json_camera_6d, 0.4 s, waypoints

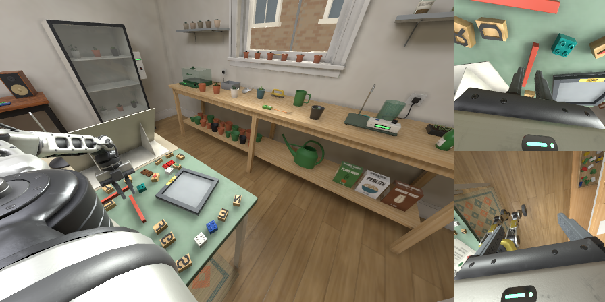R 439 167 -4, 0 81 59, 77 38 -52, 110. L -395 169 604, 24 91 35, 72 -41 56, 24. Base. Head 40 36. Camera 1374, 0 -81 -59
{"right": {"position": [0.439, 0.167, -0.004], "rotation": [0.644, -0.451, 0.619, 0.765, 0.379, -0.521], "gripper": 0.110}, "left": {"position": [-0.395, 0.169, 0.604], "rotation": [-0.650, -0.118, 0.750, 0.721, -0.409, 0.560], "gripper": 0.024}, "base": [0.000, 0.000, 0.000], "head": [0.698, 0.629]}

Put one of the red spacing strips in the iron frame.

{"right": {"position": [0.439, 0.167, -0.004], "rotation": [0.644, -0.450, 0.619, 0.765, 0.378, -0.521], "gripper": 0.110}, "left": {"position": [-0.395, 0.173, 0.608], "rotation": [-0.652, -0.125, 0.748, 0.721, -0.408, 0.560], "gripper": 0.024}, "base": [0.000, 0.000, 0.000], "head": [0.693, 0.629]}
